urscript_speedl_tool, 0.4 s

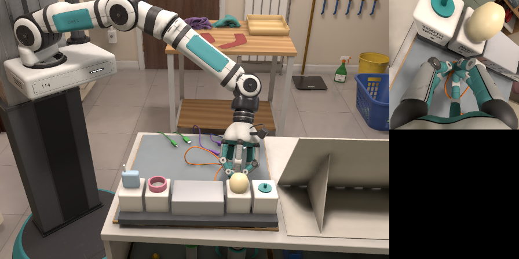R 114 648 796, -13 78 -62, -89 19 42, 7, tips 0 -11 143, 9 -4 143, 6 8 143, -3 14 146, -12 -9 145. Base. Camera 1560, 0 53 85, 100 0 0

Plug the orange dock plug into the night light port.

speedl(in_tool([0.023, -0.004, 0.021, 0.09, -0.04, -0.10]), a=5)
rq_move(255)
set_thumb([0.000, 0.000, 0.000])
set_index([0.000, 0.000, 0.000])
set_middle([0.000, 0.000, 0.000])
set_ring([0.000, 0.000, 0.000])
set_little([0.000, 0.000, 0.000])
set_base([0.000, 0.000, 0.000])
